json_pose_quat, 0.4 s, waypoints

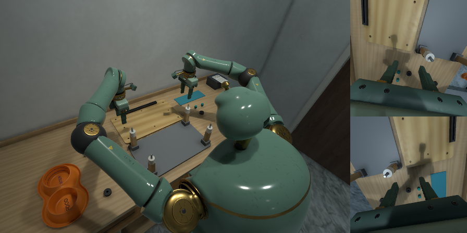R 609 -197 192, 1 0 -100, 100 1 1, 54. L 610 195 192, 1 0 -100, -100 0 -1, 54. Base. Camera -14 386 772, 57 -48 -67, -58 -81 8
{"right": {"position": [0.609, -0.197, 0.192], "rotation": [0.004, 0.705, 0.709, 0.001], "gripper": 0.054}, "left": {"position": [0.610, 0.195, 0.192], "rotation": [0.003, -0.706, 0.708, -0.002], "gripper": 0.054}, "base": [0.000, 0.000, 0.000]}

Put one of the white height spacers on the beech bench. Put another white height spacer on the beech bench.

{"right": {"position": [0.549, -0.174, 0.182], "rotation": [0.002, 0.705, 0.709, -0.001], "gripper": 0.048}, "left": {"position": [0.550, 0.173, 0.181], "rotation": [0.001, -0.710, 0.704, -0.001], "gripper": 0.048}, "base": [0.000, 0.000, 0.001]}
